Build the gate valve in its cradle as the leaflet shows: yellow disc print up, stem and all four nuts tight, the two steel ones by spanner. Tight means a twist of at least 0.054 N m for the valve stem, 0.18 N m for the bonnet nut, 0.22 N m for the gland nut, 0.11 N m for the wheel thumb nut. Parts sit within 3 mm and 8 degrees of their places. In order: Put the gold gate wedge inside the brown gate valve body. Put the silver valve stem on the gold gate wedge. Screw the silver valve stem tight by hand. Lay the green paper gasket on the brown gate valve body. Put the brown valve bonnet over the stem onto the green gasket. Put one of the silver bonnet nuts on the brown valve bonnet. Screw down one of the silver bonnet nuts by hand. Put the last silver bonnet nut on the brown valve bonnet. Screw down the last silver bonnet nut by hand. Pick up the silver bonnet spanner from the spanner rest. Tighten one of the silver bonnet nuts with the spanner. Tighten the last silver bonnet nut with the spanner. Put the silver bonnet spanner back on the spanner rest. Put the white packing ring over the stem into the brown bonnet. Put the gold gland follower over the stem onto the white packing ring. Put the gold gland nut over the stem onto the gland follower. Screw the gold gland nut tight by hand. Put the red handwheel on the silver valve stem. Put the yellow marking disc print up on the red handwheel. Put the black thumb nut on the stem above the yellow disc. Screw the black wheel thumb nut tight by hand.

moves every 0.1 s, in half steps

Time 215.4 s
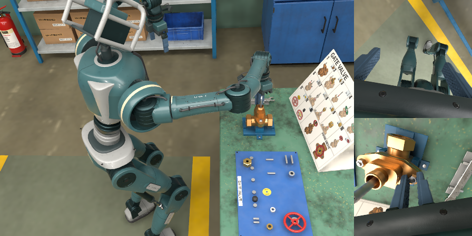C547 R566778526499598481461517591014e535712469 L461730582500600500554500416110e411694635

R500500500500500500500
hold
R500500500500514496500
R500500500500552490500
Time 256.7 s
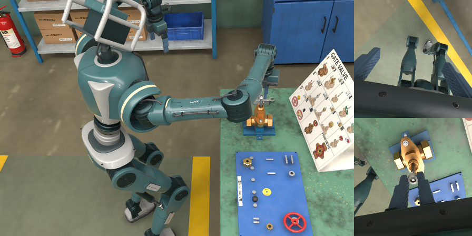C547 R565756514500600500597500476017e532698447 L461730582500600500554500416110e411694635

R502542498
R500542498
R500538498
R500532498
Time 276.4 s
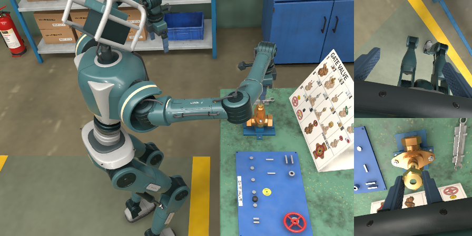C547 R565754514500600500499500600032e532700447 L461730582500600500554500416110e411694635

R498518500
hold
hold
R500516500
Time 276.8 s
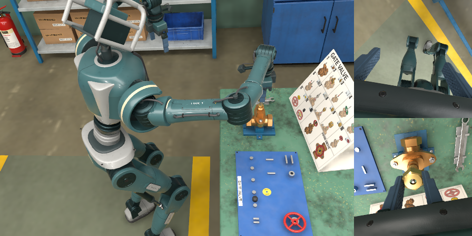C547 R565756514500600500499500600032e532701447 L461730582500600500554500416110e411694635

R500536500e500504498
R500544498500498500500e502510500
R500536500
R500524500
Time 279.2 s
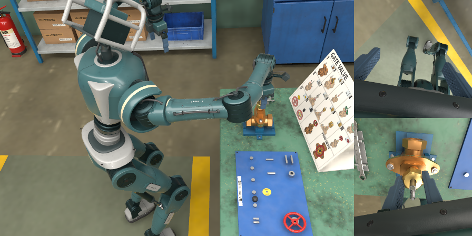C547 R566766514500600500513500401032e532700448 L461730582500600500554500416110e411694635

R500500500502606500500e500490504
R500500500500606500500
R500500502500608500500
R500500502502608500500
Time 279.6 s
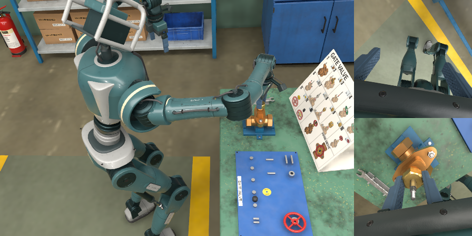C547 R566766514500600500438500421032e532698448 L461730582500600500554500416110e411694635

R500500502500606500500
R500500502500606500500e498488504
R500500502502606498500
R500500500500600500500
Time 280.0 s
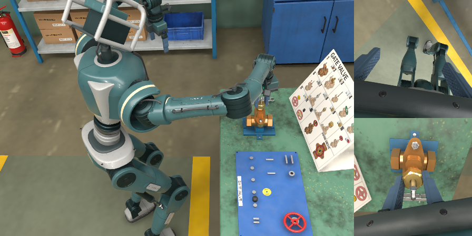C547 R566766514500600500401500488032e532696449 L461730582500600500554500416110e411694635

R500500500500564500500
hold
hold
hold
R500500502500500500514
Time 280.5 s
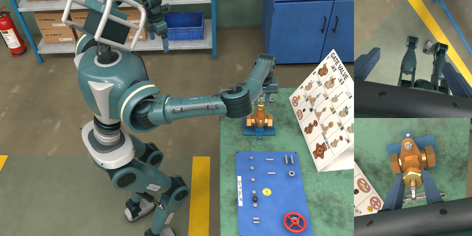C547 R565766514500600500400500507032e532696449 L461730582500600500554500416110e411694635

R500500502500500500511
hold
hold
R502500498500476500500
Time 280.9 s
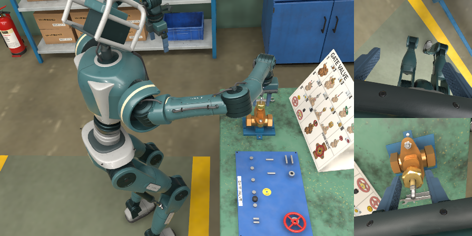C547 R565766514500600500400500507043e532696449 L461730582500600500554500416110e411694635

R500500500500434500500
R500500500500404500500
R500502500500394500500e500504498
R500500500500392500500
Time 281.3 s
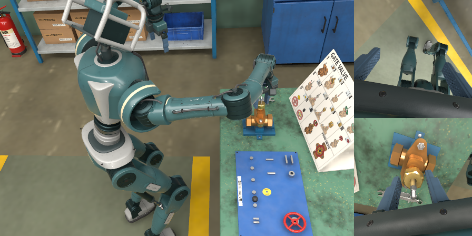C547 R566766514500600500415500448043e532697448 L461730582500600500554500416110e411694635

R500498500500392500500
R500500500500392500500
R500500500500392500500
R500502500500392500500e500502498
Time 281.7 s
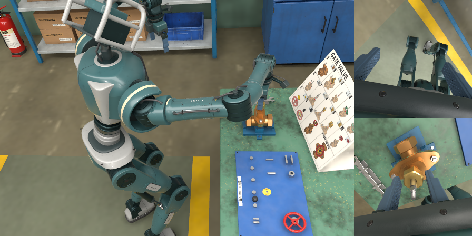C547 R566766514500600500479500402043e532699448 L461730582500600500554500416110e411694635

R500500502502392500500
R500500502500392500500
R500500500500392500500
R500500498500392500500
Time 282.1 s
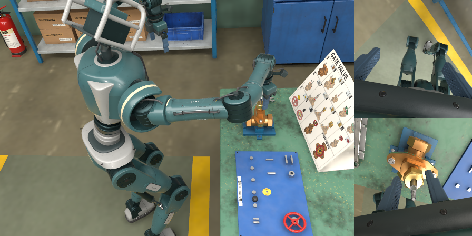C547 R566766515500600500556500417043e533700448 L461730582500600500554500416110e411694635

R500500498500394500500e500504498
R500500500500394500500
R500500502500392500500
R500500500500392500500
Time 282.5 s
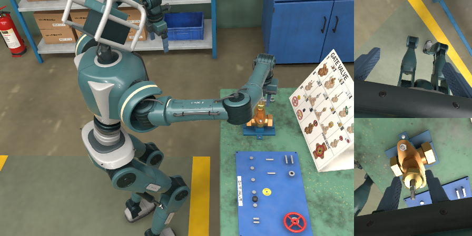C547 R565766515500600500599500483043e533702447 L461730582500600500554500416110e411694635

R500502500500392500500e500502498
R500502500500392500500
R500500500500392500500
R500500500500392500500
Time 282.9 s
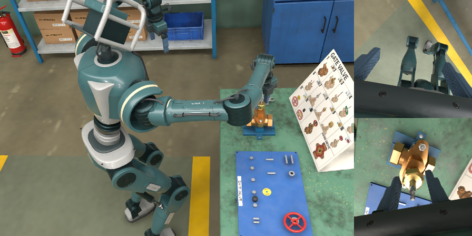C547 R565766514500600500580500560043e533703447 L461730582500600500554500416110e411694635

R500500500500394500500
R500500500500394500500e500500500
R500500500500392500500
R500500502500392500500
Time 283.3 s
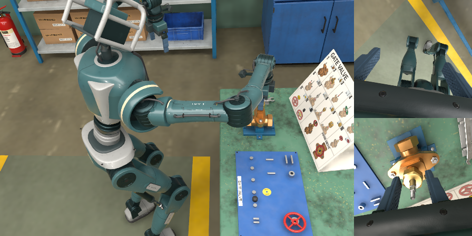C547 R565766514501600500523500597043e533704447 L461730582500600500554500416110e411694635

R500500500498392500500
R500500500500416500500
R498500500500458500500
hold
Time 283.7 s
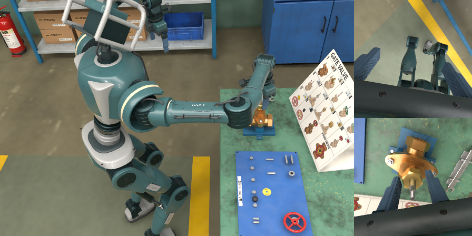C547 R565767514500600500456500590043e533705447 L461730582500600500554500416110e411694635

hold
R500500500500502500481
hold
hold
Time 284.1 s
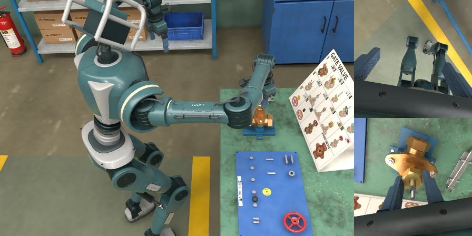C547 R565766514501600500456500590032e533705446 L461730582500600500554500416110e411694635

hold
hold
hold
R500500502500524500500e500492504
R500500502500566500500
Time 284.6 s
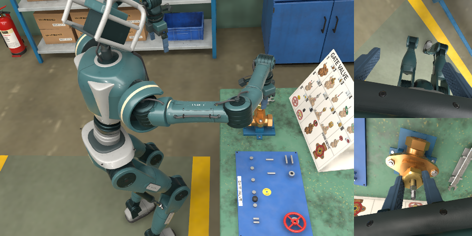C547 R565766514501600500469500595032e533704447 L461730582500600500554500416110e411694635

R500500502500596500500
R500500502500606500500
R500500502500608500500
R500500502502608500500e500490504
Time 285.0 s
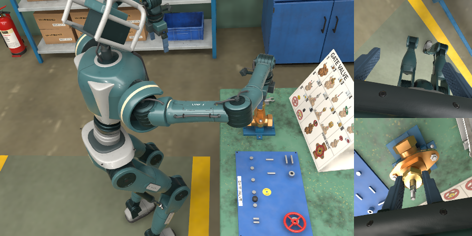C547 R565766514500600499545500589032e533704447 L461730582500600500554500416110e411694635

R500498502502608500500
R500498502500608500500
R500498502500608500500
R500498502502608500500
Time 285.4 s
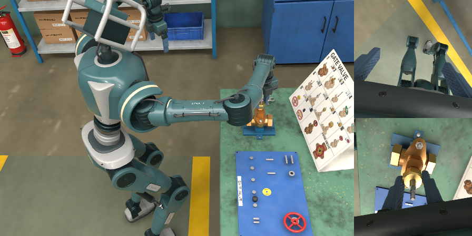C547 R565767514500600499596500529032e533702447 L461730582500600500554500416110e411694635

R500498502502608500500e498490498
R500500502500608500500
R500500502500608500500
R500500502500608498500
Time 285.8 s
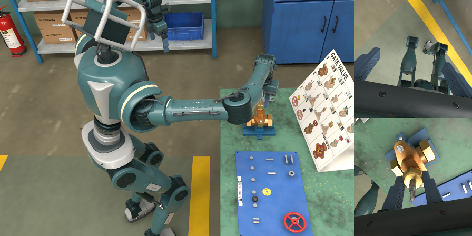C547 R565767514499600500587500451032e533701448 L461730582500600500554500416110e411694635

R500500502500608498500
R500500502500608500500e498490502
R500500502500608500500
R498500502500608498500
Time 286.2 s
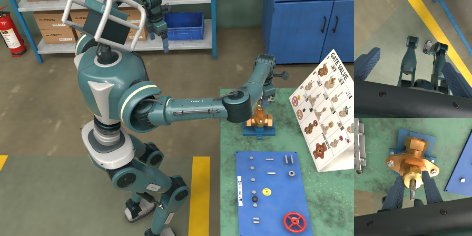C547 R566767514499600500525500403032e532700448 L461730582500600500554500416110e411694635

R500500502500608498500
R500500502500608500500
R500500502500608500500e498488504
R500500502500608500500
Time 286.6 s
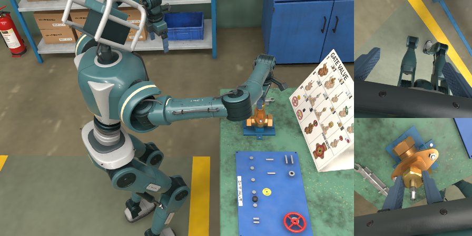C547 R566767514500600500447500415032e532698448 L461730582500600500554500416110e411694635

R500500502500608500500
R500500502500608500500
R500500502500608500500
R498500502500608500500
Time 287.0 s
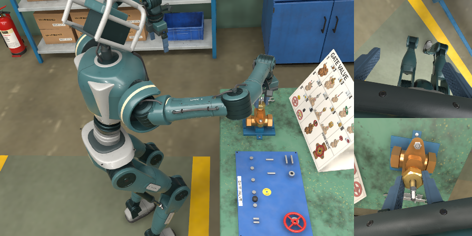C547 R566767514500600501402500479032e532697448 L461730582500600500554500416110e411694635

R498500502500582500500e498488504
R500500502500540500500
hold
hold
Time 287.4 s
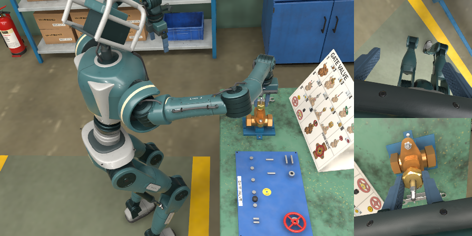C547 R566767514500600500400500507032e532695449 L461730582500600500554500416110e411694635

R500500502500500500514
R500500502500500500511
hold
hold
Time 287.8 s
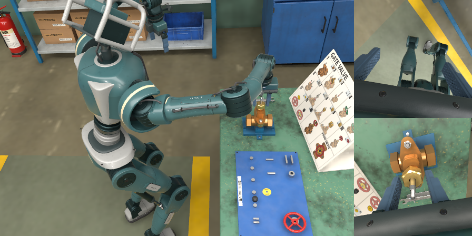C547 R565767514500600501400500508043e532695449 L461730582500600500554500416110e411694635

R500500500500492500500
R500500500500454500500
R500500500500414500500
R500500498500396500500
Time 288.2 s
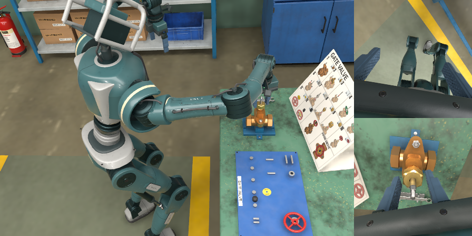C547 R566767514500600501406500465043e532697449 L461730582500600500554500416110e411694635

R500500498498394500500
R500500500500392500500e502504502
R500500502500392500500
R500500500500392500500
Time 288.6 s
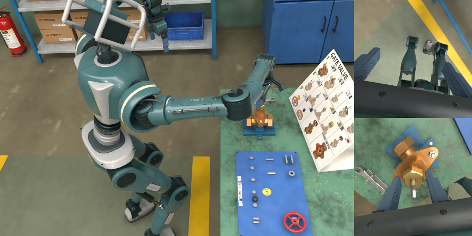C547 R566767515500600500460500408043e532698448 L461730582500600500554500416110e411694635

R500500500500392500500
R500500500500392500500
R500500500500392500500
R500500500500392500500e500502498
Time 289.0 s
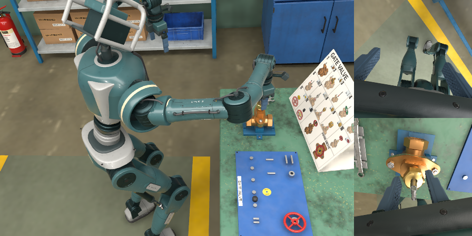C547 R565767515500600500539500408043e533700448 L461730582500600500554500416110e411694635

R502500500500394500500
R500500500500394500500
R500500500500392500500
R500500500502392500500e500502498
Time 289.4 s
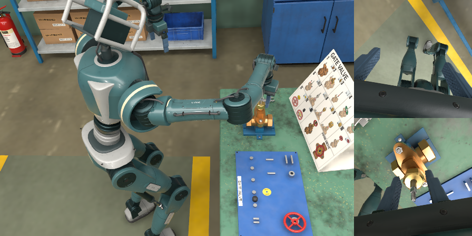C547 R565766515500600500593500464043e533701448 L461730582500600500554500416110e411693635

R500500500500392500500
R500500500500392500500
R500500500500392500500
R500502498500394500500
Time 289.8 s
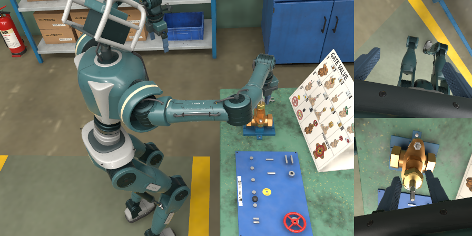C547 R565767515500600500591500542043e533703447 L461730582500600500554500416110e411694635

R500500500500392500500e500502500
R500500500500392500500
R500500500500392500500
R500500500500392500500
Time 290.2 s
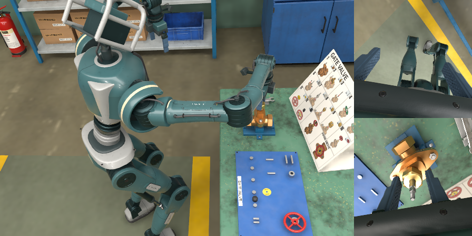C547 R565767514500600500532500595043e533704447 L461730582500600500554500416110e411694635

R500500500500392500500e500500500
R500500500500394500500
R500500500500400500500
R500500500498436500500
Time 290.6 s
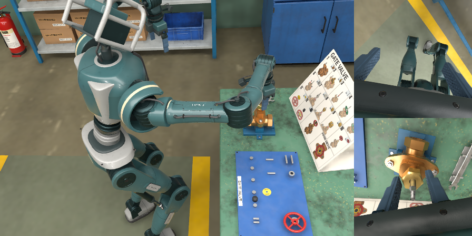C547 R565767514500600500460500592043e533704447 L461730582500600500554500416110e411694635

hold
R500500500
R500500500500500500481
hold
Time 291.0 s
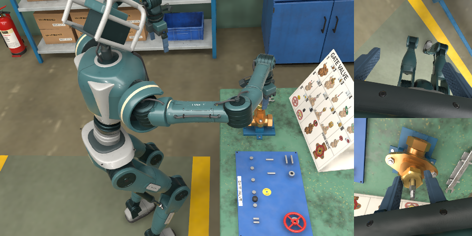C547 R565767514500600500456500590034e533705447 L461730582500600500554500416110e411694635

hold
hold
R500500500500508500500
R498500502502546500500
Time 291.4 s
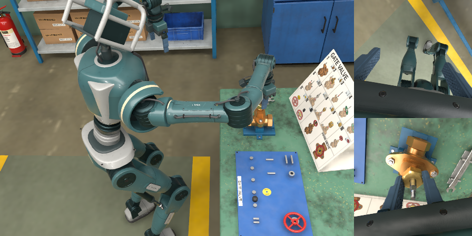C547 R565767514500600500462501592032e533705447 L461730582500600500554500416110e411694635

R498500502502586500500
R498502502500604500500e500492504
R500502502502608500500
R498502502502608500500
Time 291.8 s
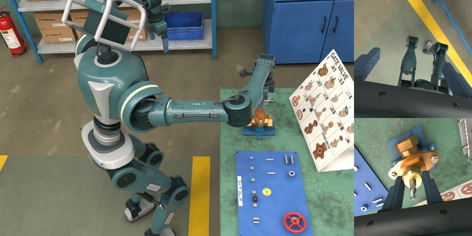C547 R565767514500600499537500593032e533704447 L461730582500600500554500416110e411694635

R498502502500608500500
R498502502500608500500
R498502502502608500500e498490498
R500502504500608500500
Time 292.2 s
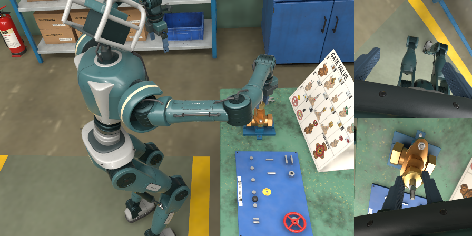C547 R565767514500600499593500538032e533703447 L461730582500600500554500416110e411694635

R500502504500606500500
R500502504500606498500
R500502502500608498500
R500502502500608498500e498490500
